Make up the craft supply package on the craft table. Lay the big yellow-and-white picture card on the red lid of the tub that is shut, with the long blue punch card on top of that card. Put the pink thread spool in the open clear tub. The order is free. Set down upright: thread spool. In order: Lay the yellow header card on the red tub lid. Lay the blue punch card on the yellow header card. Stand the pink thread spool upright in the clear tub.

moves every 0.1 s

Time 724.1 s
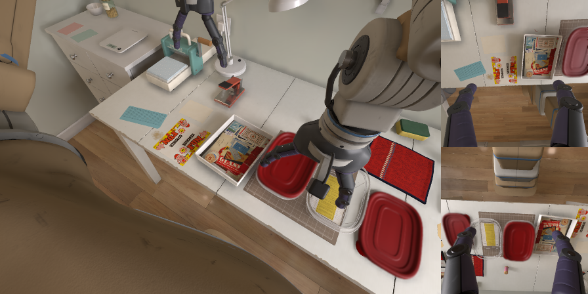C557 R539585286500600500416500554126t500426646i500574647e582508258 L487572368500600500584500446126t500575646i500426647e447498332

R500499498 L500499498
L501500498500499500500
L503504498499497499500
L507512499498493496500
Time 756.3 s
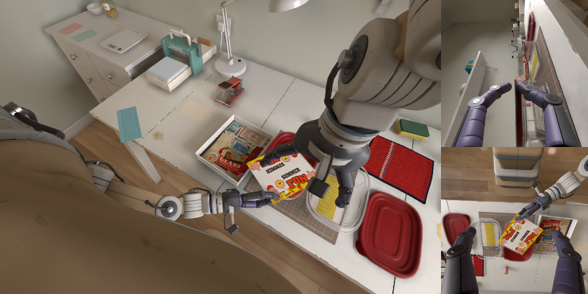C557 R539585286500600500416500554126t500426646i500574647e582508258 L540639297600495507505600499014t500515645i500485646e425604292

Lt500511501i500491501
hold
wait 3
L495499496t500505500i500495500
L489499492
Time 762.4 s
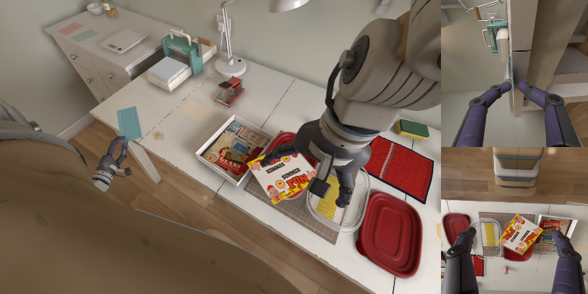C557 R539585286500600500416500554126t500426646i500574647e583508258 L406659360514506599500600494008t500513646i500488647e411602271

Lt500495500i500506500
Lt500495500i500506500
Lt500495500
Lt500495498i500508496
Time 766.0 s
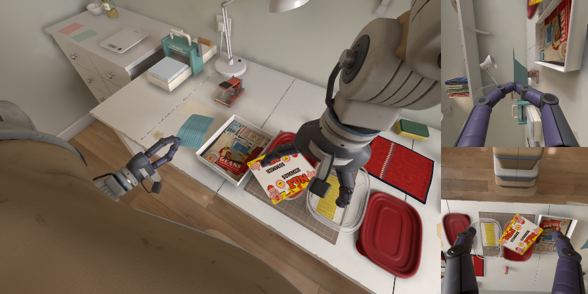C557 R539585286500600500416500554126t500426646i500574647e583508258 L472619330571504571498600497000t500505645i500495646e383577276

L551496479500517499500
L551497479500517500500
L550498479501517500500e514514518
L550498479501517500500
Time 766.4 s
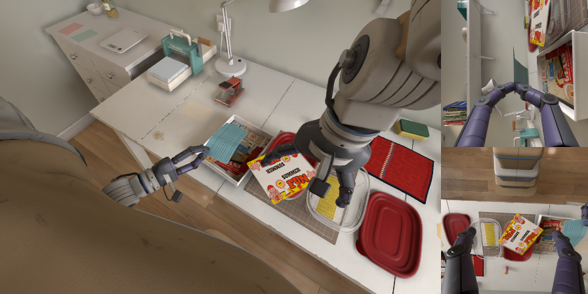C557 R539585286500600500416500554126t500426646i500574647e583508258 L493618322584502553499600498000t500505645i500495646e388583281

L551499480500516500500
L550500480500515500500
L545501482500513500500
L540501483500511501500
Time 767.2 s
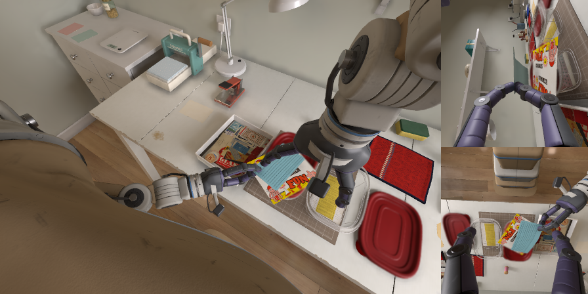C557 R539585286500600500416500554126t500426646i500574647e582508258 L526621309596502527499600499000t500505645i500495646e406598286

L503524496
L498523496
L497521495
L497519495
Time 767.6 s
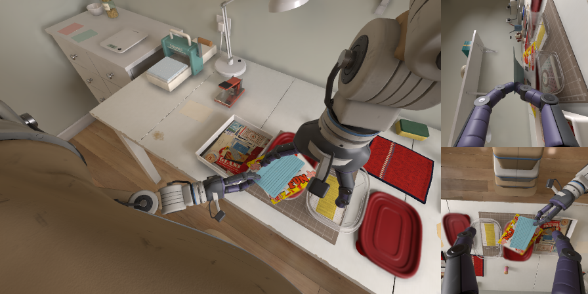C557 R539585286500600500416500554126t500426646i500574647e582508258 L526631307596501526499600499000t500505645i500495646e409600284

L498518495500500501500
L498516496
L499512497
L499507498
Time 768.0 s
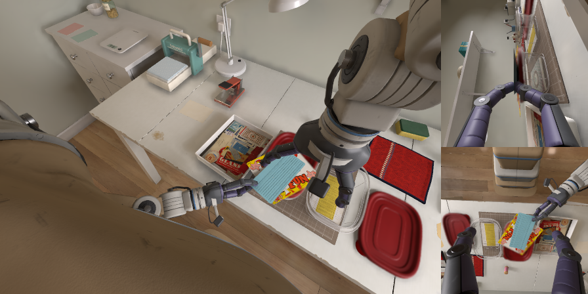C557 R539585286500600500416500554126t500426646i500574647e582508258 L525638306596502526499600499000t500505645i500495646e411601282

L500503499
L500500499
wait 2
Lt500490495i500518491
Lt500499500i500501500
Lt500502500i500498500
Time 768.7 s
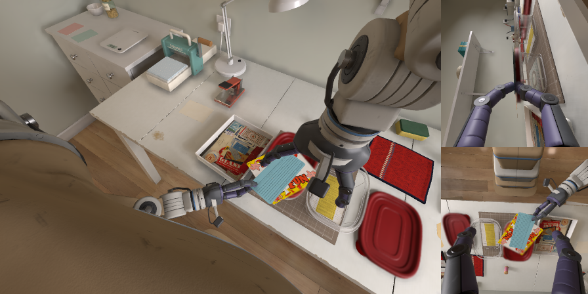C557 R539585286500600500416500554126t500426646i500574647e582508258 L525639306596502526498600499000t500506645i500495646e412602282

Lt500504500i500496500
Lt500511499i500489499
Lt500517500i500484499
Lt500511501i500488500
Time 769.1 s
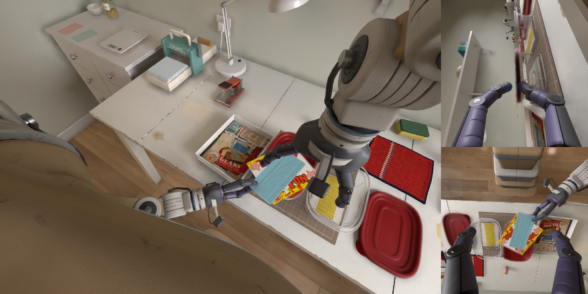C557 R539585286500600500416500554126t500426646i500574647e582508258 L525639306596502526498600499014t500516645i500486646e412602282

hold
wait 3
L500498498
hold
L499499498
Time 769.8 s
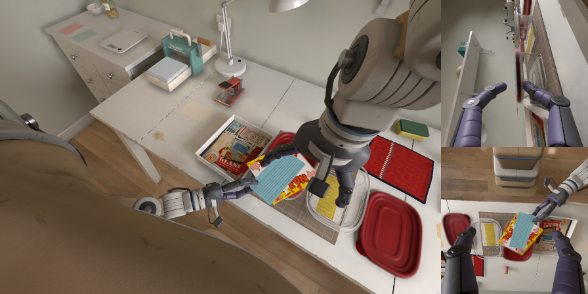C557 R539585286500600500416500554126t500426646i500574647e582508258 L525639306596502526498600499026t500522646i500479646e412602282

hold
hold
L498499497
L493498495
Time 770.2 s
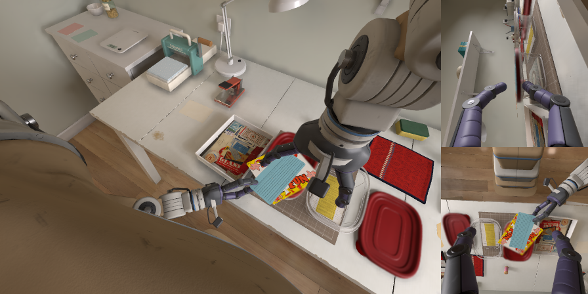C557 R539585286500600500416500554126t500426646i500574647e582508258 L525639306596502526498600499026t500522646i500479646e411601281

L486498492
L478499489
L471499487
L467497487
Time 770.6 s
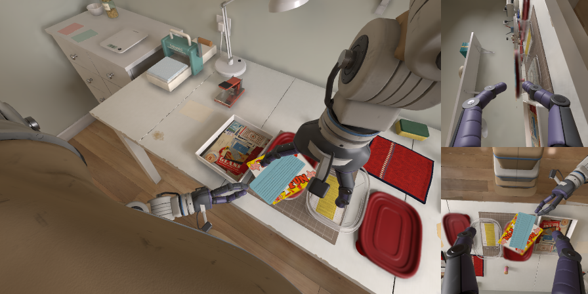C557 R539585286500600500416500554126t500426646i500574647e582508258 L516639302596502526498600499026t500522646i500479646e405598279

L461495490500499501500
L454493495500498501500e470476501
L451492498500497501500e471473503
L450492499500497502500
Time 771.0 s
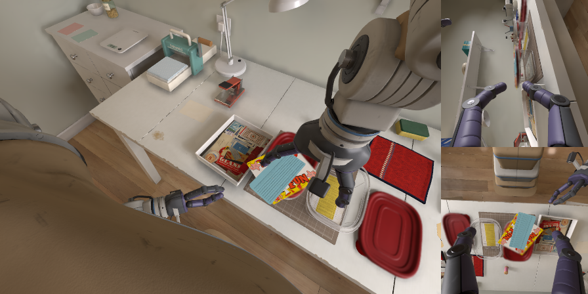C557 R539585286500600500416500554126t500426646i500574647e582508259 L500637300596504528496600498026t500522646i500479646e393588280

L452491499499497502500
L452491500499497502500
L457492500500497501500
L467493500
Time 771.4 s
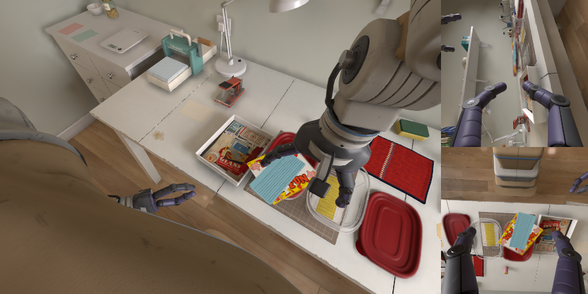C557 R539585286500600500416500554126t500426646i500574647e583508258 L480634300595508531492600496026t500522646i500479646e383576280

L481495499500498500500
L493497499
hold
hold
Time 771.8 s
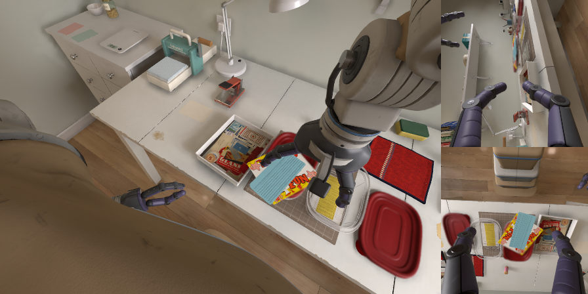C557 R539585286500600500416500554126t500426646i500574647e583508258 L473633300594509533492600496026t500522646i500479646e382573280

L500499499
hold
R503498501501502501500t500512500i500488500
R508498506501506503500e508496495
R515497512501512507500t500511500i500489500e516493490
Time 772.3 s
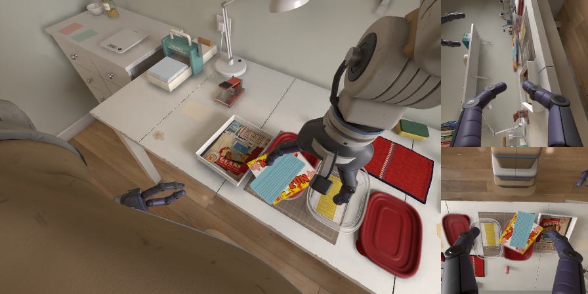C557 R541585288498600500418499557113t500435647i500564647e585507258 L473633300594508533493600496026t500522646i500479646e382573280

R521496519502518510500t500507499i500490499e524494487
R526495523503522512500t500506500i500489500e528496485
R528494525503524512500t500505500i500489500e528502486
R528494526503524513500t500506500i500488500e527509488
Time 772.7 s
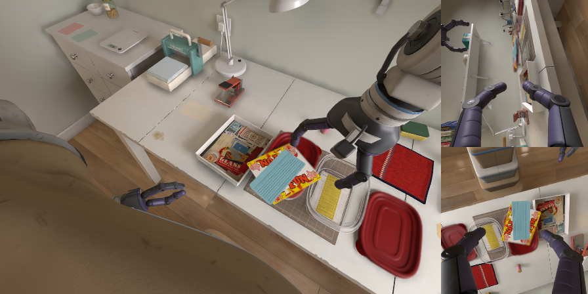C557 R550583297484599505439486578093t500443646i500553647e595506252 L473633300594508533492600496026t500522646i500479646e381573280

R527495526503524513500t500507500i500489500
R527495526504524512500t500508500i500489500
R527495526504523512500t500508500i500489500
R526494525503523512500t500508500i500495500
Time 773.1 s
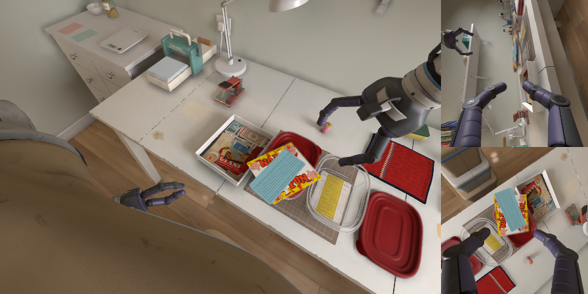C557 R559581307472595515468475591074t500450646i500542647e605511248 L473632300594509533492600496026t500522646i500479646e381573280

R527494525503524513500t500508500i500495500
R527495525503524512500t500508500
R527495524504523512500t500499500i500499500
R527495524504524512500t500505499i500489498
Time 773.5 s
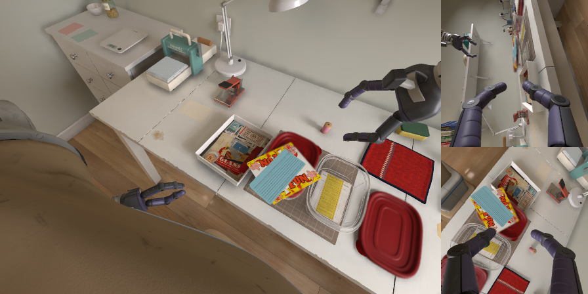C557 R569579319463588530504470595059t500460646i500536647e611518245 L473632300594509533492600496026t500522646i500479646e381573280

R527494524504524513500t500504500i500499500
R527495524503524513500t500508499i500491498
R526495525503524512500t500503500i500504500
R526495525503523512500i500504500
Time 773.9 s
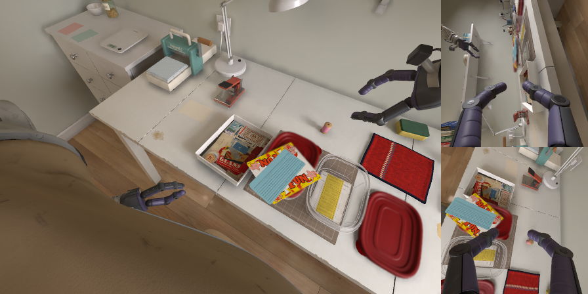C557 R580577330461580546541471586048t500465646i500530646e614524244 L473632300594508533492600496026t500522646i500479646e381573280

R526494526504524512500
R526494526504524512500
R526494525503524512500
R526495525503524512500
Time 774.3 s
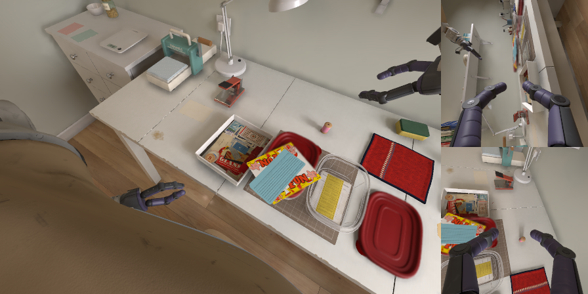C557 R591575342466571561572478566053t500465646i500535646e614529245 L473632300594508533492600496026t500522646i500479646e381573280

R525495525503524512500
R525495525504524512500
R525494526504524512500
R522495522503521510500
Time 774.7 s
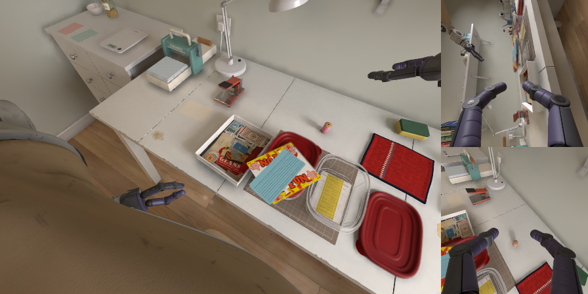C557 R603573355478563575594493533053t500465646i500535646e611533248 L473632300594508533492600496026t500522646i500479646e381573280

R516495517503516508500e487508513
R509497509502510505500e491507509
R504499503e494503505
Re497501502
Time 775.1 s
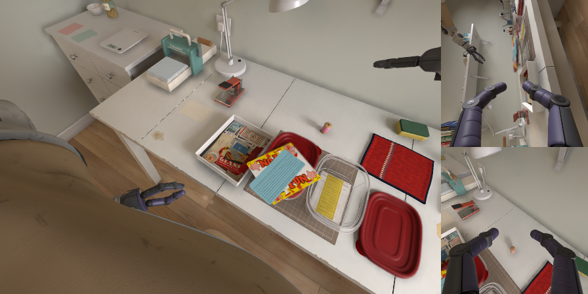C557 R608573360486560579598501518053t500465646i500535646e608535251 L473633300594508533492600496026t500522646i500479646e381573280

hold
hold
hold
hold
hold
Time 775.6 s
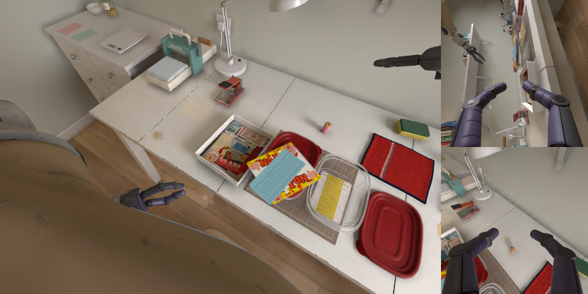C557 R608572361486559579598500518053t500465646i500535646e608535251 L473632300594508533492600496026t500522646i500479646e381573280

R500498496
R500497496
hold
hold
hold
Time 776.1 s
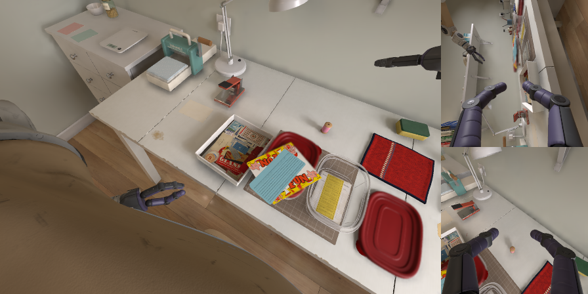C557 R608572360486559579598500518053t500465646i500535646e608535251 L473632300594508533492600496026t500522646i500479646e381573280

R500499498
R499503498e497507502 L501502499
R499508498e496513503 L502507499e501508498
R499513498e497519503 L501513499e500513497
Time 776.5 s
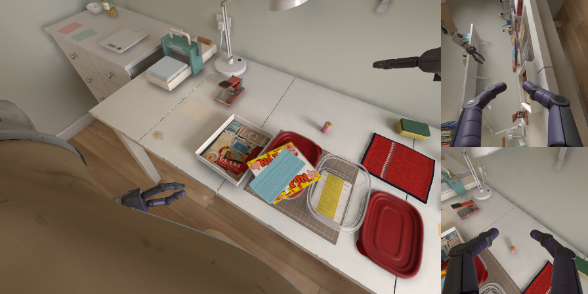C557 R607573360486560579598500518053t500465646i500535646e608537251 L473633300594508533492600496026t500522646i500479646e381573279

R500517498e497523503 L500517499e499517497
R500521499e498527503 L500521499e500521497
R500525498e498529502 L501524499e501524497
R500526498e499530502 L500526499e502525497
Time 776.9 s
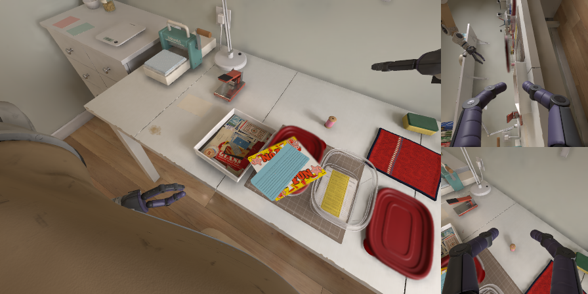C557 R607575360486560579598500518053t500465646i500535646e607539251 L473634300594508533492600496026t500522646i500479646e381573277

R500522498e499527502 L500522499e501522498
R499520498e499525502 L500520499e500520499
R499518498e500523502 L500518499e499518500
R500520498e500524502 L500520498e500520500
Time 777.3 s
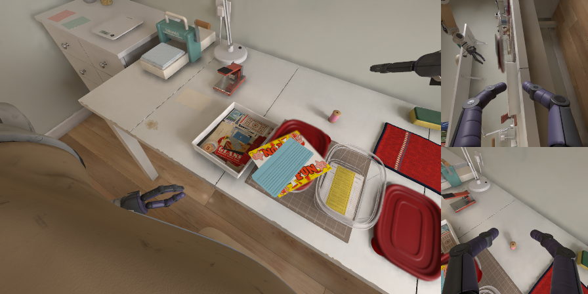C557 R606575359486560579598500518053t500465646i500535646e607542251 L472635299594508533493600496026t500522646i500479646e381574276

R501519498e500524502 L500520498e500520500
R500521498e500524502 L500520499e500521499
R500520498e500524502 L500520499e500520500
R500519498e500524502 L500519499e500519500
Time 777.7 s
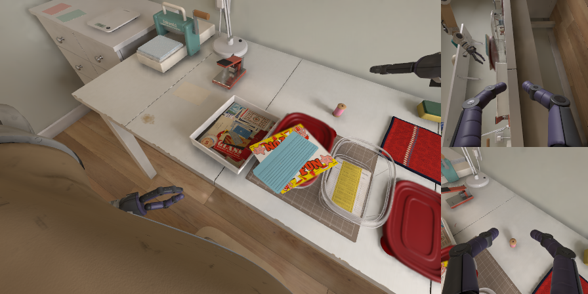C557 R606575358486560579598500518053t500465646i500535646e607543251 L472635298594508533492600496026t500522646i500479646e381573274

R500517498e500522502 L501518499e500518500
R500518498e500522502 L501518498e500518500
R500518498e500522502 L500518499e500518500
R500518499e500522502 L500517499e500517500
